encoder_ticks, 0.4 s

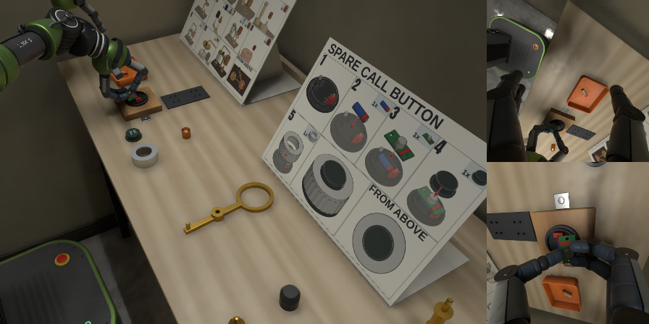R joints -46 1 79 -51 -52 -108, 462 40 41, 23 -2 -97, -97 6 -23, 6, tips 0 -13 129, 12 11 130, -12 9 130. L joints 1 -17 113 -15 -59 -157, 416 250 117, 0 0 -100, 94 35 0, 126, tips 0 75 145, 12 -74 147, -12 -74 147. Torso joints 790. Base. Camera 202 -907 683, 39 62 -68, 84 -54 0
1527,2057,2950,1467,1460,819,6,0,-13,129,12,11,130,-12,9,130,2057,1853,3336,1882,1379,263,126,0,75,145,12,-74,147,-12,-74,147,790,0,0,2048

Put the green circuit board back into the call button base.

1569,2084,2958,1601,1429,693,3,0,-12,128,12,10,130,-12,8,129,2057,1852,3336,1882,1379,263,126,0,74,145,12,-74,147,-12,-74,147,790,0,0,2048
